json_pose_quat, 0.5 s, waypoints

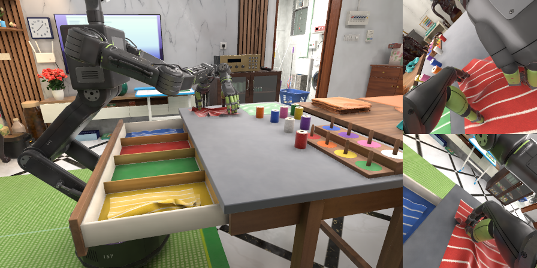R 450 109 764, -1 0 -100, -15 99 0, 0, tips 15 42 122, 21 57 125, 4 57 124, -12 53 122, -28 55 109. L 596 105 753, 0 -1 -100, -15 99 -1, 96, tips 15 13 123, 21 -105 124, 4 -111 124, -13 -107 122, -28 -105 102. Base. Camera 413 -1085 1041, 3 94 -33, 100 -4 -2
{"right": {"position": [0.450, 0.109, 0.764], "rotation": [0.003, 0.073, -0.997, -0.001], "gripper": 0.000, "thumb": [0.015, 0.042, 0.122], "index": [0.021, 0.057, 0.125], "middle": [0.004, 0.057, 0.124], "ring": [-0.012, 0.053, 0.122], "little": [-0.028, 0.055, 0.109]}, "left": {"position": [0.596, 0.105, 0.753], "rotation": [0.002, -0.076, 0.997, -0.006], "gripper": 0.096, "thumb": [0.015, 0.013, 0.123], "index": [0.021, -0.105, 0.124], "middle": [0.004, -0.111, 0.124], "ring": [-0.013, -0.107, 0.122], "little": [-0.028, -0.105, 0.102]}, "base": [0.000, 0.000, 0.000]}

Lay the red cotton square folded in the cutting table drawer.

{"right": {"position": [0.450, 0.109, 0.763], "thumb": [0.016, 0.047, 0.120], "index": [0.021, 0.052, 0.123], "middle": [0.004, 0.055, 0.124], "little": [-0.028, 0.055, 0.110]}, "left": {"position": [0.595, 0.109, 0.754], "rotation": [0.007, -0.076, 0.996, -0.055], "thumb": [0.015, 0.010, 0.123], "index": [0.021, -0.106, 0.124], "middle": [0.003, -0.106, 0.125], "little": [-0.028, -0.104, 0.102]}}
